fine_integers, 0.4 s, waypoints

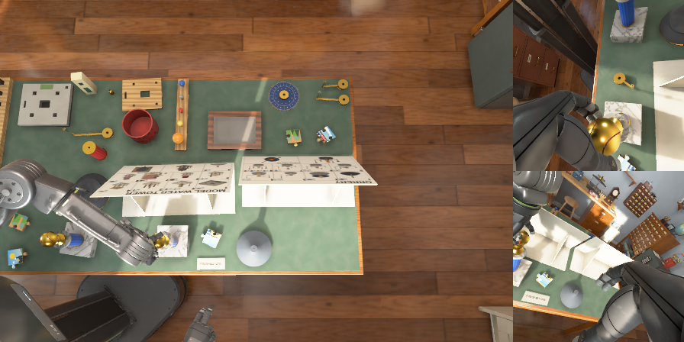R 400 -326 1197, 0 0 -100, 93 36 0, 72, tips 13 -4 105, 20 81 106, 6 82 105, -8 34 55, -18 33 50. L 437 -62 1025, 53 0 -85, 85 0 53, 57, tips 12 -5 104, 20 -74 105, 5 -74 105, -9 -34 50, -18 -34 46. Base. Camera 651 -281 2115, 14 14 -98, 70 -71 0
39999,-32588,119707,17794,25862,50,7237,1253,-352,10472,2044,8123,10557,562,8166,10514,-808,3430,5509,-1771,3273,4973,43692,-6174,102498,19089,19019,5478,5651,1229,-458,10446,2009,-7373,10515,513,-7365,10505,-862,-3426,5024,-1846,-3368,4553,0,0,0

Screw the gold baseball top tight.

40004,-32587,119690,17792,25861,37,7215,1240,-349,10473,2043,8115,10557,558,8099,10512,-809,3433,5515,-1752,3273,4981,43786,-6471,102433,7077,28123,8130,5749,1246,-452,10444,2006,-7422,10511,542,-7415,10504,-860,-3369,5528,-1730,-3242,4976,-4,-7,-1
